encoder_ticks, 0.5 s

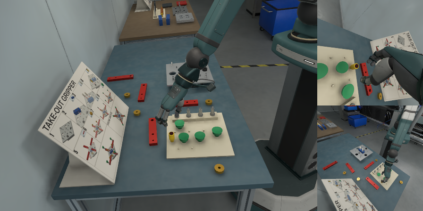R joints -1 45 100 -4 -21, 676 15 106, 6 -22 -97, 95 31 -1, 48, tips 15 15 124, 24 78 125, 7 79 125. Torso joints 708. Base. Camera 897 614 642, -23 -77 -59, -92 37 -11
2034,2564,3188,2001,1807,48,15,15,124,24,78,125,7,79,125,708,0,0,2048

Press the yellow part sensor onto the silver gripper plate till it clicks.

2014,2625,3147,1976,1788,48,15,15,124,24,78,125,7,79,125,708,0,0,2048
